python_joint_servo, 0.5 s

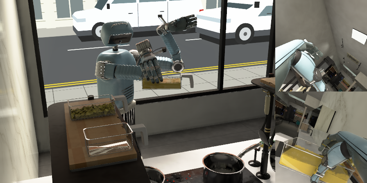R joints 89 5 64 95 -59 -68 -3, 570 -507 635, 44 -15 -88, 39 -86 34, 82, tips 16 41 128, 24 140 127, 6 138 127, -12 138 122, -28 149 106. L joints 62 43 15 134 48 -81 112, 430 121 815, 27 -96 7, -91 -28 -29, 108, tips 16 -23 126, 25 -155 127, 7 -155 127, -11 -156 122, -28 -156 103. Torso joints 630. Camera 1171 -1759 1050, -47 82 -32, 87 49 -3
right.servo_j([1.562, 0.083, 1.120, 1.663, -1.026, -1.188, -0.058])
right.gripper.move(0.082)
right.move_thumb(0.016, 0.041, 0.128)
right.move_index(0.024, 0.140, 0.127)
right.move_middle(0.006, 0.138, 0.127)
right.move_ring(-0.012, 0.138, 0.122)
right.move_little(-0.028, 0.149, 0.106)
left.servo_j([1.076, 0.750, 0.270, 2.339, 0.829, -1.418, 1.946])
left.gripper.move(0.108)
left.move_thumb(0.016, -0.023, 0.126)
left.move_index(0.025, -0.155, 0.127)
left.move_middle(0.007, -0.155, 0.127)
left.move_ring(-0.011, -0.156, 0.122)
left.move_little(-0.028, -0.156, 0.103)
torso.move(0.630)

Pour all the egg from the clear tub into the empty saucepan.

right.servo_j([1.538, -0.002, 1.062, 1.480, -1.230, -1.107, 0.287])
right.gripper.move(0.067)
right.move_thumb(0.015, 0.061, 0.128)
right.move_index(0.024, 0.121, 0.128)
right.move_middle(0.006, 0.129, 0.127)
right.move_ring(-0.011, 0.132, 0.123)
right.move_little(-0.028, 0.147, 0.108)
left.servo_j([1.076, 0.751, 0.272, 2.341, 0.831, -1.418, 1.947])
